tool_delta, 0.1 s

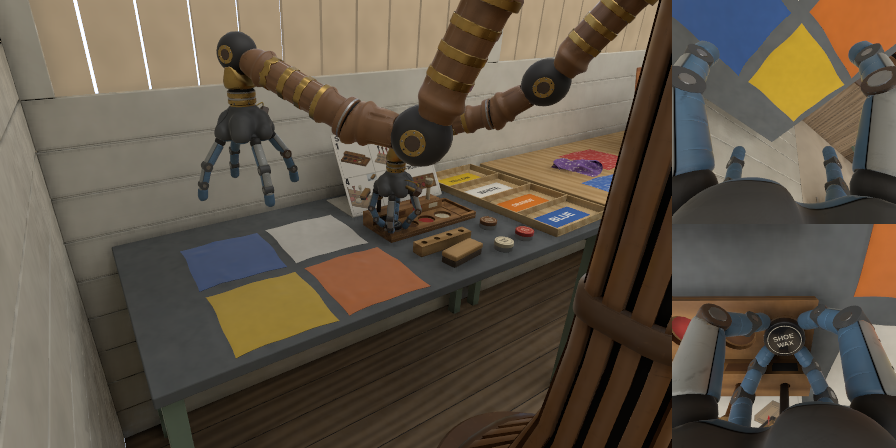R 177 601 1288, 0 100 0, -97 0 25, 52, tips 0 -38 177, 39 -1 178, 2 33 177, -32 -1 178. L -200 342 954, 0 100 0, 86 0 51, 195, tips 0 110 179, 110 0 179, 0 -110 179, -110 0 179. Base. Camera 640, -1 42 91, 100 1 0

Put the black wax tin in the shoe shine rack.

R500500500500500500487t500495500i503501499m498495498r507501497 L500500500500500500500 B500500500
